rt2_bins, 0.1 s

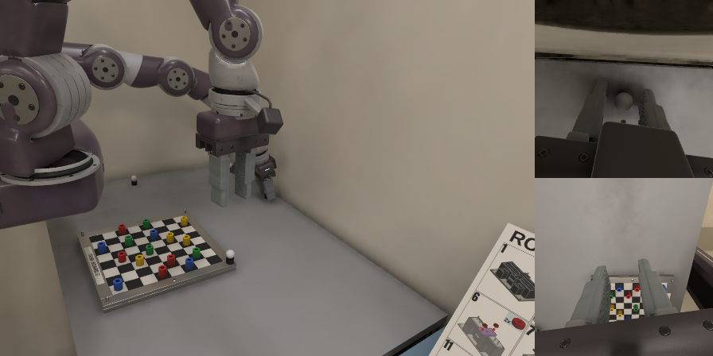R 279 -339 292, 0 0 -100, -99 -17 0, 34. L 670 112 20, 30 -4 -95, -13 -99 0, 40. Base. Camera 26 -783 533, 54 75 -39, 83 -56 7

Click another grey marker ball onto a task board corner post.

0 128 128 128 128 128 128 163 128 128 128 128 128 128 255 128 128 128
